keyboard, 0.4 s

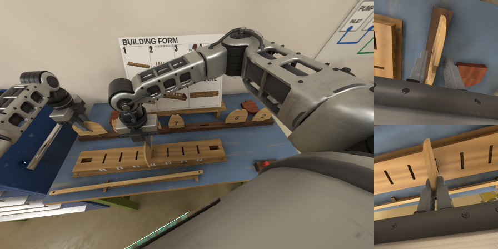R -144 392 229, 0 100 0, 99 0 11, 6. L -434 421 331, 0 100 0, -10 0 99, 28. Base. Head -25 52. Camera 505, 0 78 62, 100 0 0

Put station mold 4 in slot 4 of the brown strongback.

R> f8 x6
